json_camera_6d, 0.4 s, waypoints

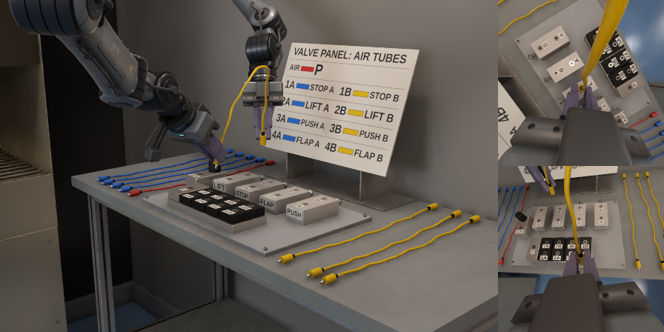R -65 -25 1242, 48 51 71, 77 15 -62, 14. L 33 -75 1459, 0 99 -14, -100 1 3, 14. Base. Camera 472, -1 -97 -25
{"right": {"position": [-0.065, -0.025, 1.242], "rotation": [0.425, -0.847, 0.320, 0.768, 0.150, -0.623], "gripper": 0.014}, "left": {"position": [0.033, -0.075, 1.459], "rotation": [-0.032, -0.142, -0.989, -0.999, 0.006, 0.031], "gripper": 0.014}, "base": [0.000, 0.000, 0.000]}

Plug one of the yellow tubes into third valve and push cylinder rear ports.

{"right": {"position": [-0.065, -0.025, 1.240], "rotation": [0.425, -0.847, 0.321, 0.768, 0.149, -0.623], "gripper": 0.000}, "left": {"position": [0.034, -0.075, 1.457], "rotation": [-0.032, -0.134, -0.991, -0.999, 0.007, 0.031], "gripper": 0.000}, "base": [-0.009, 0.006, 0.005]}
